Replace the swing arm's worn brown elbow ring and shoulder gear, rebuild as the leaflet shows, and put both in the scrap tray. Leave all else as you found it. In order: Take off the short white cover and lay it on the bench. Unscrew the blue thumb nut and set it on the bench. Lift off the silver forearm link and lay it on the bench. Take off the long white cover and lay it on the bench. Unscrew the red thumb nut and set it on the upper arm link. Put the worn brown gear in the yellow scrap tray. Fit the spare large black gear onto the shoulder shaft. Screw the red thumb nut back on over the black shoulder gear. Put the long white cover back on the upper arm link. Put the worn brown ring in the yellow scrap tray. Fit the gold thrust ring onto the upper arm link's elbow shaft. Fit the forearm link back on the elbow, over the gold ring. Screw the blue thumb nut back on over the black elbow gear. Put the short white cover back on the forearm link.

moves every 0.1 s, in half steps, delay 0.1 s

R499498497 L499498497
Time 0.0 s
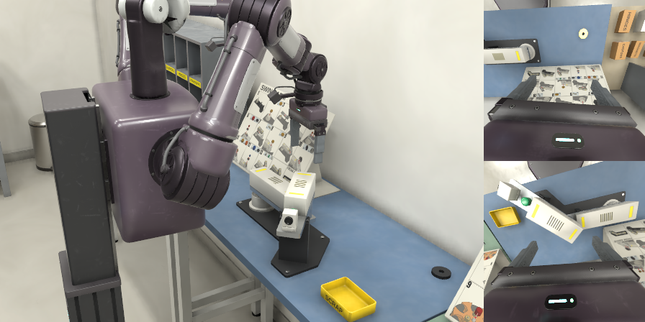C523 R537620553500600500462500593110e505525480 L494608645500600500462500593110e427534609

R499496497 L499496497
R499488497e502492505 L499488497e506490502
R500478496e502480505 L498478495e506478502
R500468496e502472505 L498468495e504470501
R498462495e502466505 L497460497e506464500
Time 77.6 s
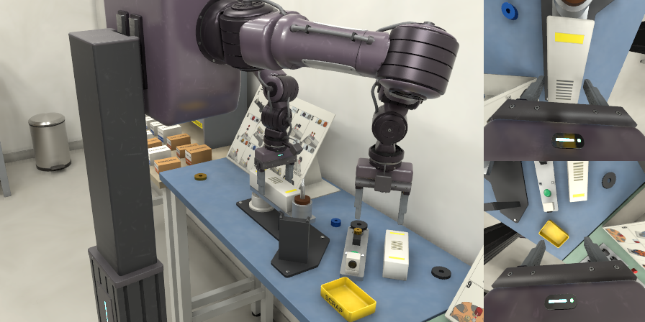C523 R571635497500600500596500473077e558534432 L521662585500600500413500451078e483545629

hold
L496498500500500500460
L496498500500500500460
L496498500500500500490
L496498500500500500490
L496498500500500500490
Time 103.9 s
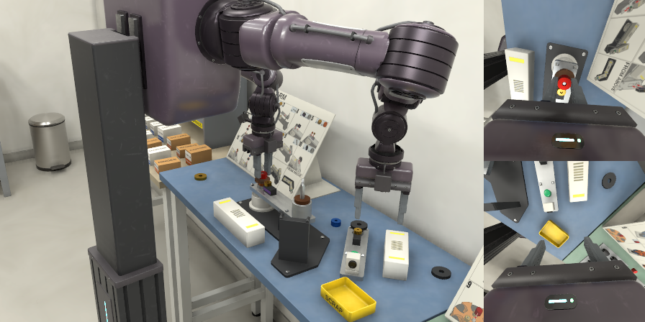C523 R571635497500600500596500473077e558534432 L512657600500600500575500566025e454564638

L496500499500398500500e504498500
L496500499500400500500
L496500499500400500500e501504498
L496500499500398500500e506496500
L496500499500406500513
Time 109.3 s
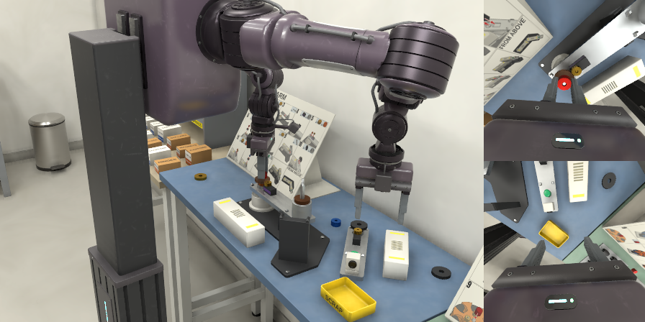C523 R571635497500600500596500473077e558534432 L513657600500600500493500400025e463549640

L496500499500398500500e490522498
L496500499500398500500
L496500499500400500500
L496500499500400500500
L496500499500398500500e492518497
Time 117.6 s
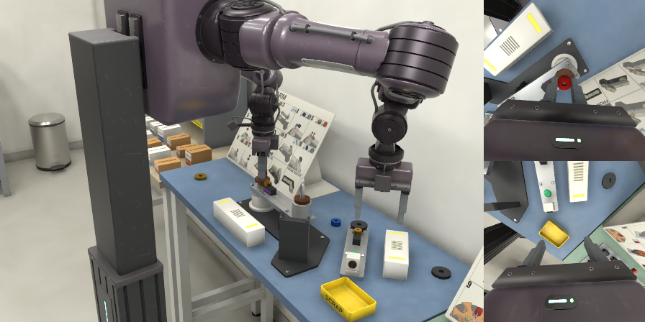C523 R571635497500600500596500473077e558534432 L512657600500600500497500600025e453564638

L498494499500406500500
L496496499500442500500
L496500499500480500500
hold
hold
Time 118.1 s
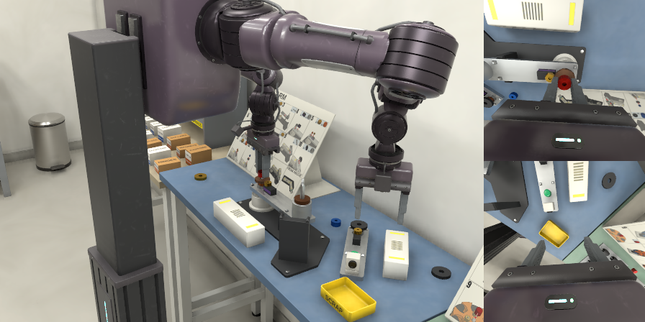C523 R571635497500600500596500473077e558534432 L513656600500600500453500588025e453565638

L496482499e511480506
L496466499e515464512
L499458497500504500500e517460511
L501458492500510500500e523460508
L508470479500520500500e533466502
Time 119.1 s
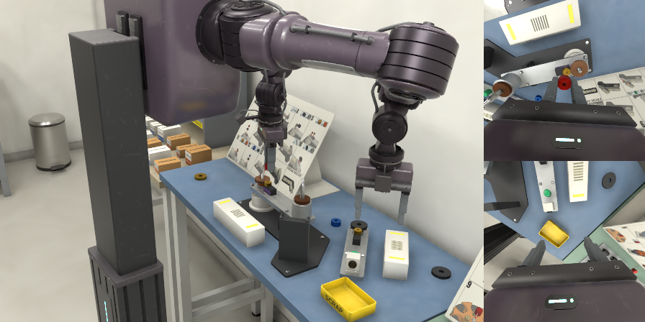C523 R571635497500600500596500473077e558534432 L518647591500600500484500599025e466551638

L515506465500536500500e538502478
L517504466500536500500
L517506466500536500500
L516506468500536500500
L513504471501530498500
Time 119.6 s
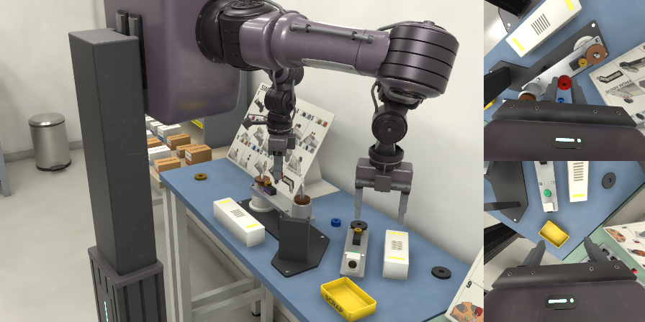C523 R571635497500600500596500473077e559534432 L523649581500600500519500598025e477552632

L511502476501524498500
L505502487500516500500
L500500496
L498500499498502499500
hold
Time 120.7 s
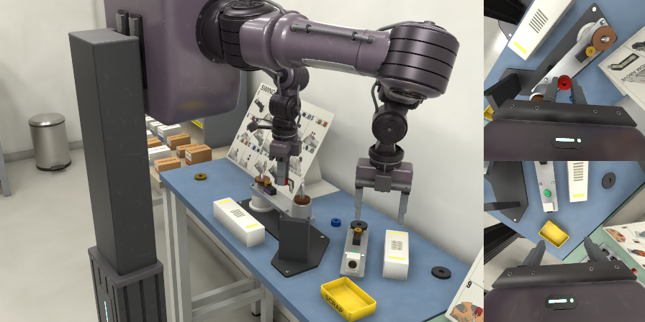C523 R571635497500600500596500473077e559534432 L526654576500600500535500594025e482555627

L497554501
L497542501e507516488
L496526500501500498517
L498512499
L497502501500500500500
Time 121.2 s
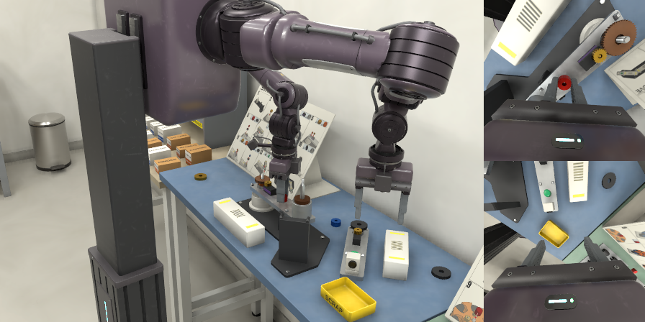C523 R571635497500600500596500473077e559534432 L526665577500600500535500594025e482559625

L497498501
hold
hold
hold
hold
R488498515500498500480 L498474499
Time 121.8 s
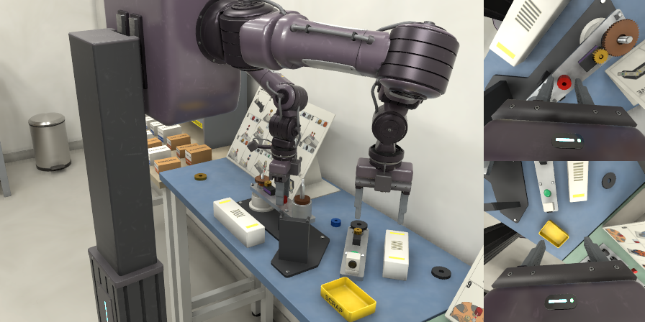C523 R571635497500600500596500473077e559534432 L526665577500600500535500594042e482559625

R477496532 L497446501
R467494556500496500500e541490556 L497428503
R455492575e551488581 L491422507500500500540
R448492588501496498500 L476436536500500500540
R445492591501494498500 L461456566500500500540
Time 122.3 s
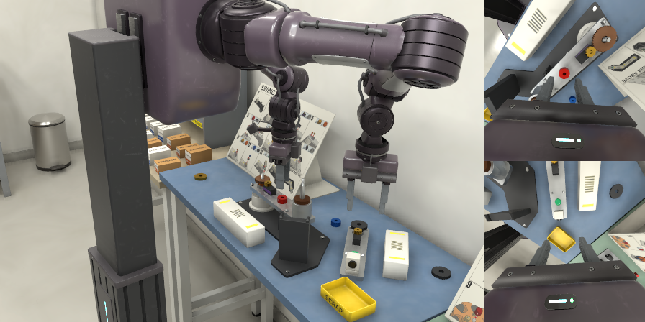C523 R565635509499600500597501476057e566532443 L525651577501600500535500594042e481552629

R442492594500494500500 L451472582500500500540e431468549
R444492592500494500500 L446484589499500502540e423468546
R445492591500494500500 L446488589499500502540
R445492591500494500500 L447488587500500500537
R445492591502494501500 L447488587
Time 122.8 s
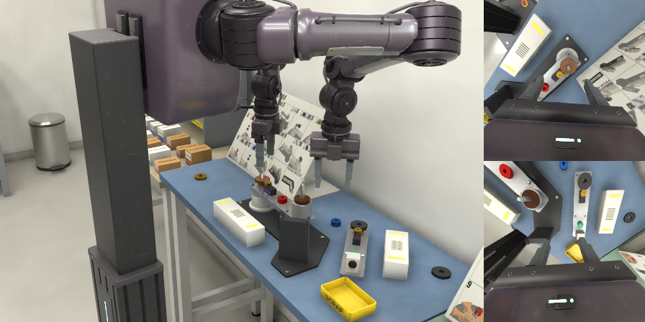C523 R550633535500600500598500481057e576532474 L513643599500600500535500594088e461544642

R446492589502494501500e489504611 L446490589
R446492589500494500500e481500610 L447490587
R447492591500494500500 L448488588
R446494589502494501500 L448486588
R446492589502494501500 L448488588
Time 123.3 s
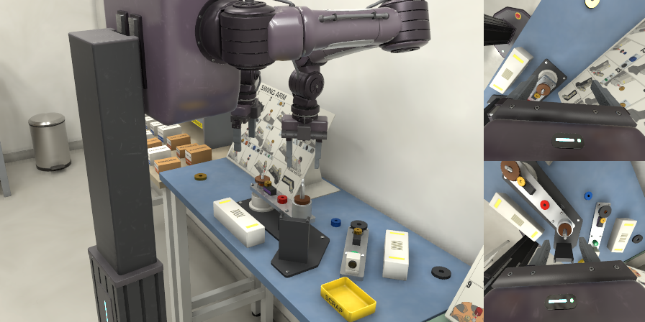C523 R533631563500600500599500487057e570534510 L497640627500600500535500594110e431538647

R448492588500494500500e451498593 L449488586e444482494
R448494588500494500500e440478593 L451486586
R448502588503494499500e436486585 L449486586
R450514584503494499500 L447488585
R457540571 L452488578
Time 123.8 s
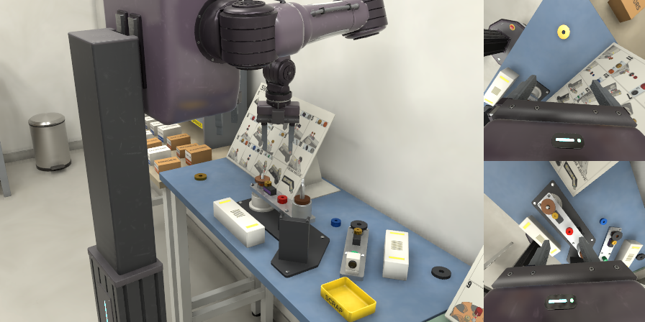C523 R519631589500600500600500493057e553533534 L483637652500600500535500594110e415535644

R467566556502496501500 L460490568
R481578534e452560531 L474492546
R493576512 L487494523
R501552498 L494494511
R500524494 L493494506
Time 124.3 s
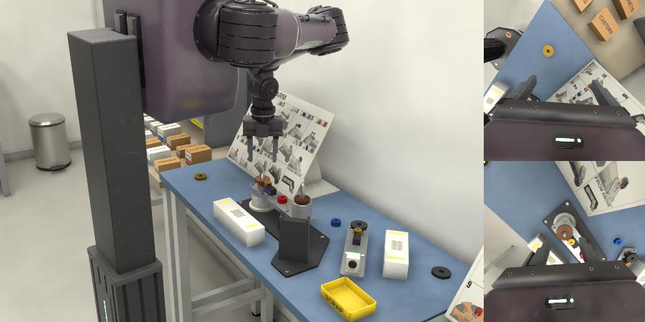C523 R512648601500600500600500495057e543544542 L475635666500600500535500593110e412535643

R500508496 L495496502
hold
hold
hold
hold
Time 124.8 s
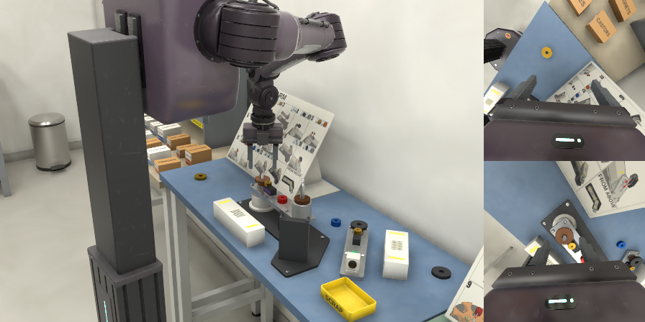C523 R512651601500600500600500496057e542546542 L474635668500600500535500594110e411535643

hold
R502498494 L500498494
R503498492 L501496492
L502496494
hold
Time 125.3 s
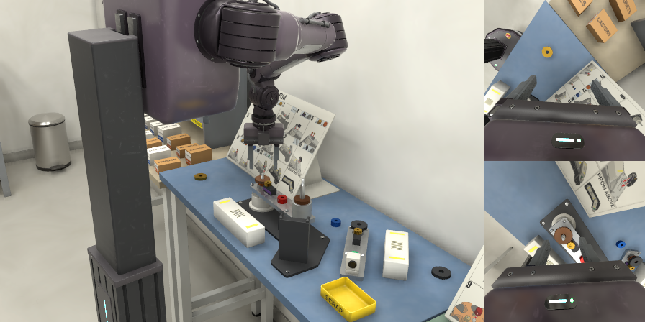C523 R513651600500600500600500495057e543546541 L474635667500600500535500594110e411535643

hold
hold
R497522497
R497546497e478538507
R499546497e480546501
R499532497e486542497
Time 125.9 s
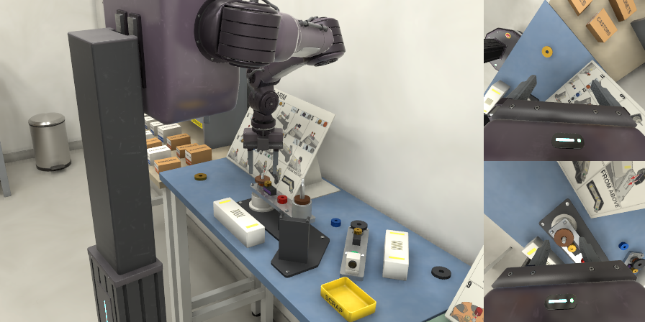C523 R512658600500600500600500495057e540553542 L474635667500600500535500594110e411535643

R500516496 L500498496
hold
hold
R499498497500500500460
R499498497500500500460
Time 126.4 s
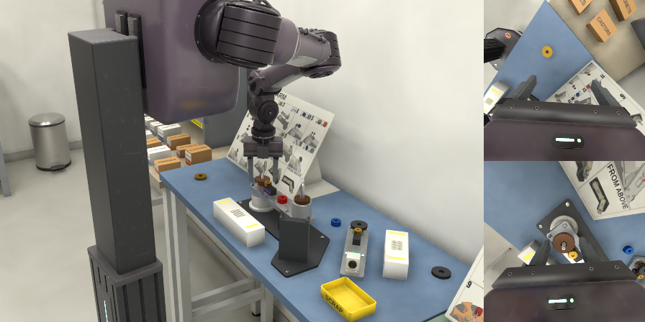C523 R512661600500600500600500496057e540555541 L475635667500600500535500594110e411535643

R500500496500500500460
hold
hold
R499498497500500500460
R501498498500500500490
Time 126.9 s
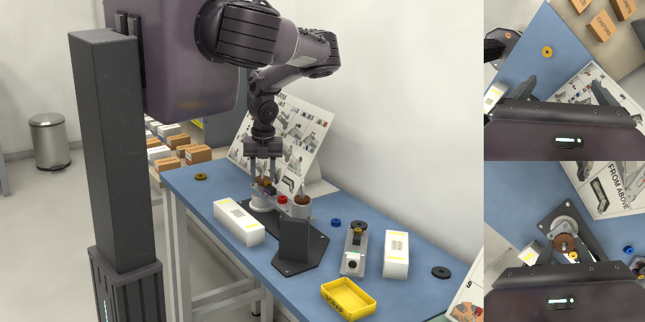C523 R512661600500600500600500496041e540555541 L474635667500600500535500594110e411535643

R501498496500500500490
R501498496501500498490
hold
hold
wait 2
R501478498
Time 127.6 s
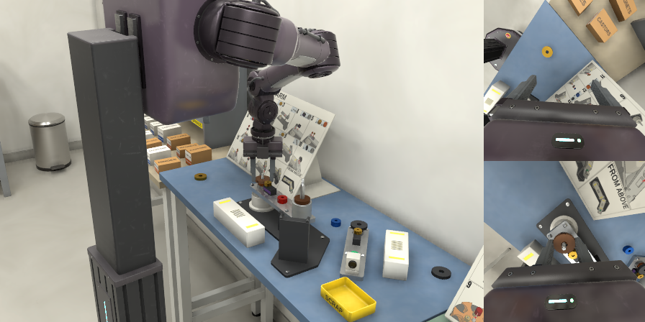C523 R512661600500600500600500496041e539555541 L474635667500600500535500594110e411535643

R501460498
R500452496
R498450493
R500436487499502502500
R501426475499504502500
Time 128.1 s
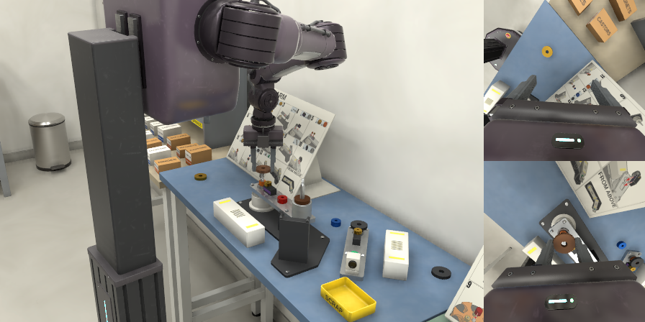C523 R512650600500600500600500495041e545548540 L475635667500600500535500594110e411535643

R509432448500508500500
R515450420500514500500e556460457
R518478404500518500500e555470450
R519500396498520499500
R518510394497520501500
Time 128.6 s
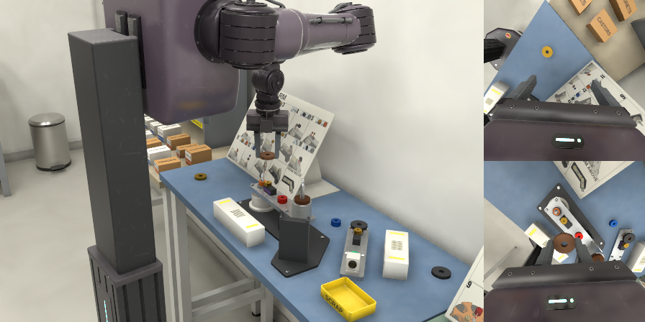C523 R516637581500600501599500483041e560540526 L475635667500600500535500594110e411535643

R517510396499518502500
R518510398500518500500
R521510397498520499500
R525510398498520499500
R529510400500518500500
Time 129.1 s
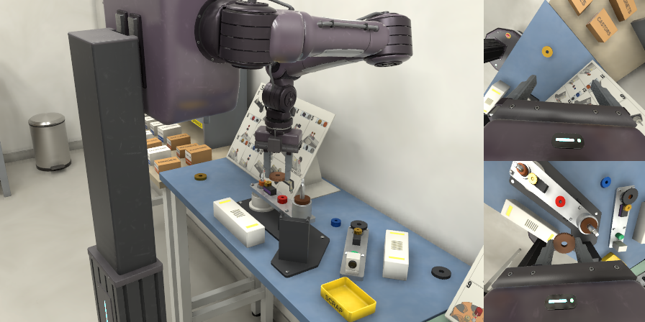C523 R521640556500600500594500467041e570542509 L475635667500600500535500594110e411535643

R532510401500518500500e525494405
R538510403500520500500e518494394
R544510405500520500500e506502381
R547510407500518500500
R551510408500518500500
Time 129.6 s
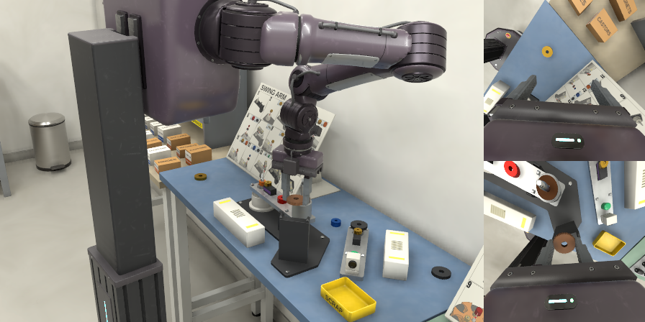C523 R531643529500600500586500450041e576542479 L475635667500600500535500594110e411535643

R553510409498518499500
R552510411500520500500
R553512413500520500500
R551524414500518500500
R549536420500516500500
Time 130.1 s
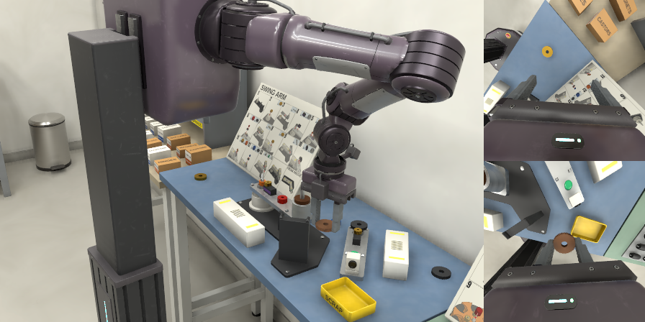C523 R546646504500600500576500435041e566539442 L475635667500600500535500594110e411535643

R540558432500514500500e464510455
R531576450501512498500e487518484
R518580468e508522514
R509572486501502498500e514530525
R501548496e510526519
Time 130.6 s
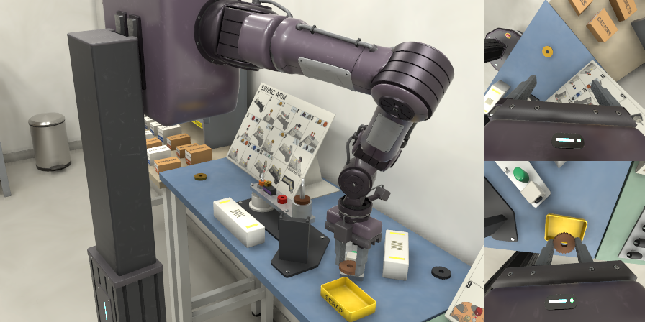C523 R556663488500600500568500426041e559542433 L475635667500600500535500594110e411535643

R497522497
R497506497
hold
hold
hold
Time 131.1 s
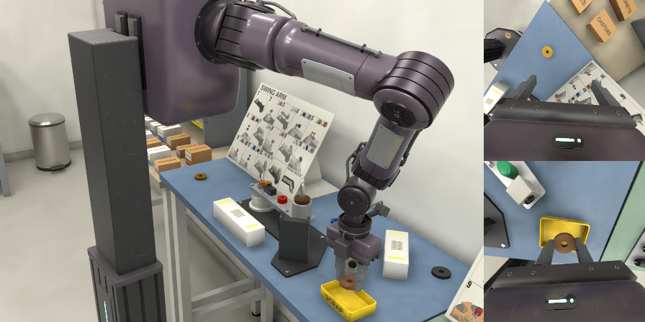C523 R556670488500600500567500426041e560546435 L474635667500600500535500594110e411535643

hold
hold
R499500502
hold
hold
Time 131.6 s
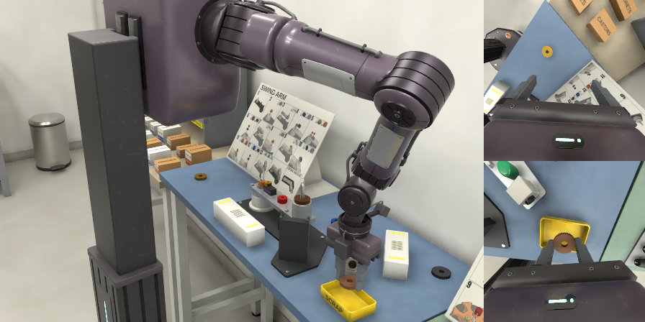C523 R556670488500600500567500426041e560546435 L475635667500600500535500594110e411535643

hold
R496520500
R495540502
R497546501
R500544500
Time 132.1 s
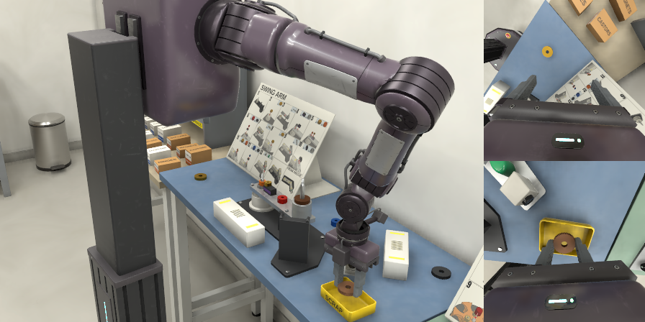C523 R556676489500600500567500426041e562549438 L475635667500600500535500594110e411535643

R499534497500500500500
R497522497500500500512
R498510499
R498502499
hold
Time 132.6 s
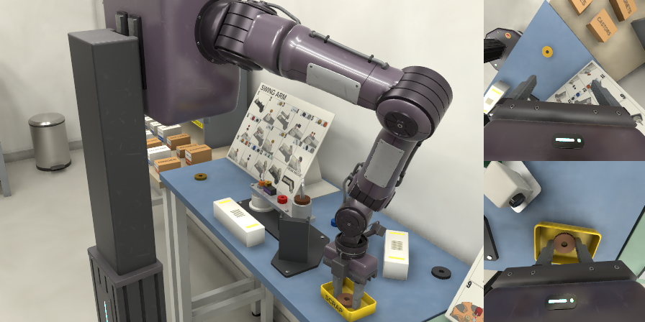C523 R556683489500600500567500426047e563553443 L475635667500600500535500594110e411535643

hold
hold
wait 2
R499474497
R501446498500500500508
R511426504500496500500
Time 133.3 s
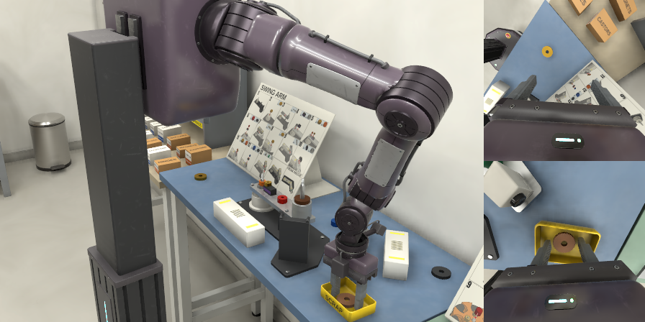C523 R556679489500600500567500426053e562550439 L475635667500600500535500594110e411535643

R526422512500492500500
R555444525500482500500
R580474536499472502500
R593492543499470502500e534502553
R595498544500470500500e535500560
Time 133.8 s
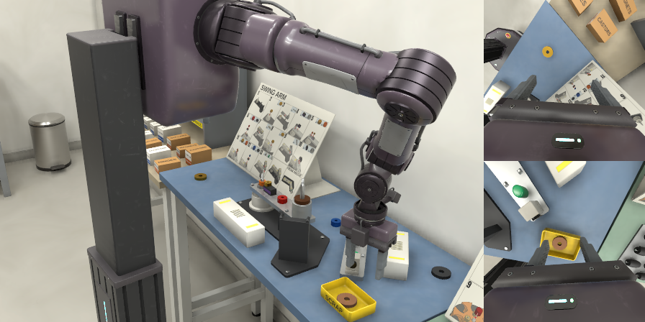C523 R567665494500600500577500436061e563545438 L474635667500600500535500594110e411535643

R594500541500468500500
R592498538500468500500
R590498540501468498500
R590498540501468498500
R594500541500470500500
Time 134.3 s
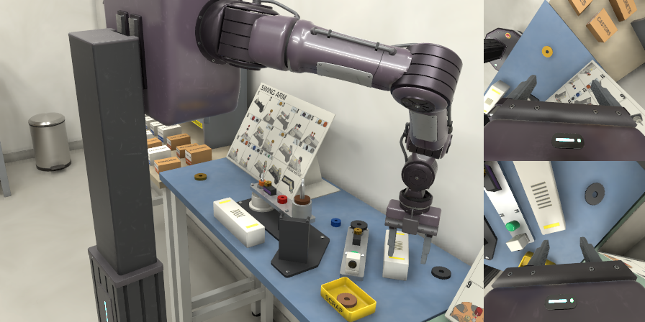C523 R597665507500600500594500465061e572547459 L475635667500600500535500594110e411535643

R592504540500470500500
R573524533501476498500
R554542522501482498500
R526538510501490498500
R506524500
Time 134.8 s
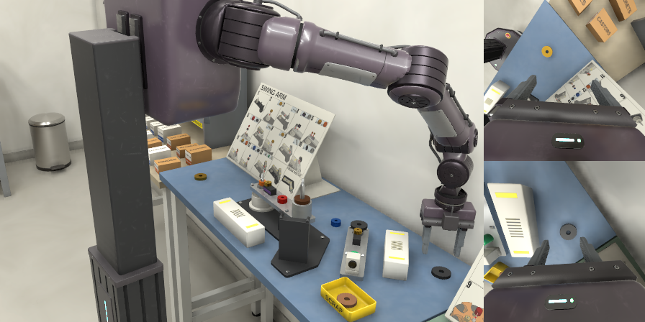C523 R616671516499600500599501486061e574553477 L475635667500600500535500594110e411535643

R500510496
hold
R499500497
hold
hold
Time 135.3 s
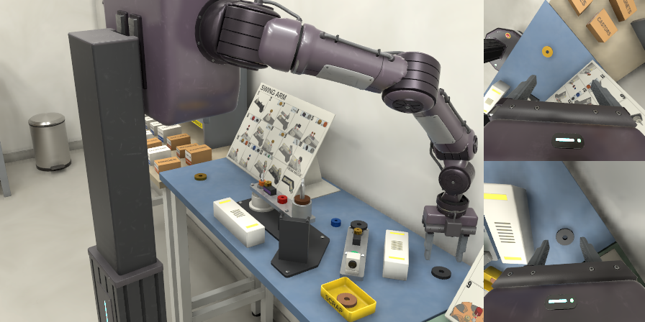C523 R617674517500600500599500488061e573555480 L474635667500600500535500594110e411535643

hold
R497498497
hold
R497498497
hold
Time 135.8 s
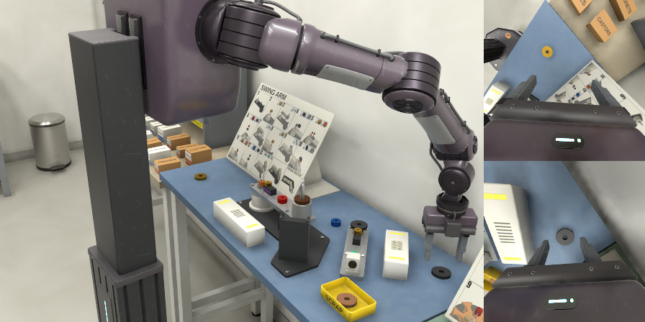C523 R617674516500600500599500488061e573555480 L475635667500600500535500594110e411535643

R499498497
hold
R498510495
R498534493
R498546493
R500538496
R499524497
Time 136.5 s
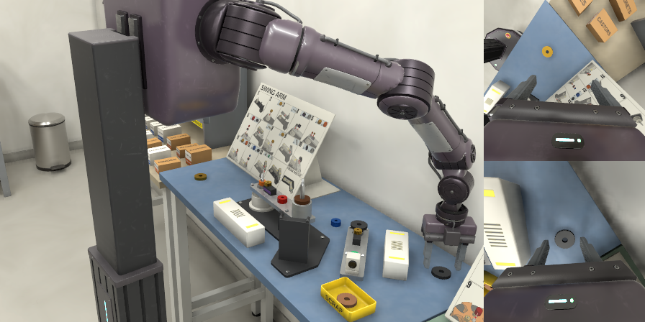C523 R617681516500600500599500488061e572560483 L475635667500600500535500594110e411535643

hold
hold
R499498497500500500460
R499498497500500500460
R497498497500500500460
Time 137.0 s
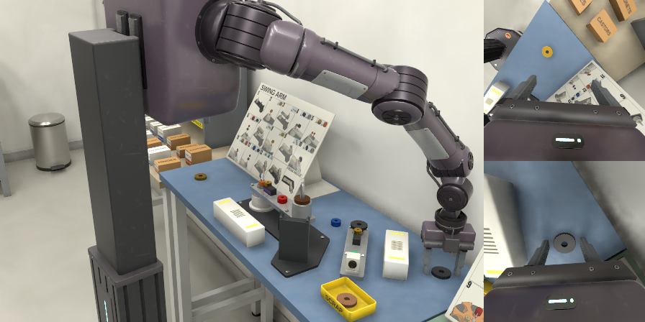C523 R618684516500600500599500488061e570563485 L475635667500600500535500594110e411535643

hold
R499498497500500500460
R499498497500500500460
R497498497500500500490
R497498497500500500490
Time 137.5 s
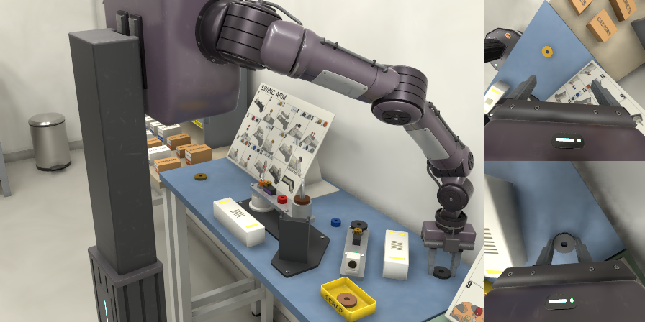C523 R618684516500600500599500488040e570563485 L475635667500600500535500594110e411535643

R499498497501500498490
hold
R497498497500500500500
R496498499
hold
